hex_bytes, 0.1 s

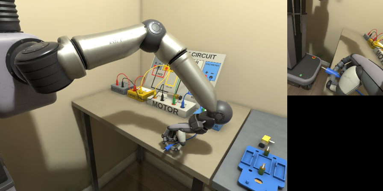R 88 384 448, -37 88 -29, -61 0 79, 2, tips 14 28 90, 15 47 92, 6 37 54, -8 34 48. Base. Camera 404, 1 39 92, 100 -1 0

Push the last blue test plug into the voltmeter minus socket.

79F80F76B7FB7197F6FFC800800800800800800800800800800800800800800800
